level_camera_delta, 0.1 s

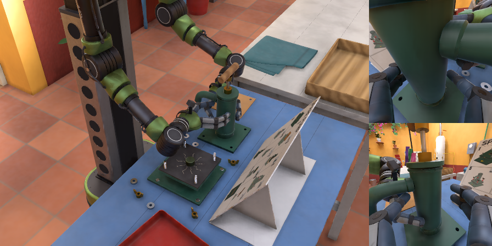R 107 841 1062, 88 3 47, 47 -4 -88, 80, tips 0 -50 146, 12 47 147, -12 48 147. L 131 892 1088, 6 35 -94, -98 19 0, 71, tips 0 41 145, 12 -48 147, -12 -47 147. Base. Camera 1737, -1 64 76, 100 1 0

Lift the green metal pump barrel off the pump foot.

R483508493501500501507t500496500i500501500m500501499 L499498509500500500514t500508501i500494500m500494500 B500500500
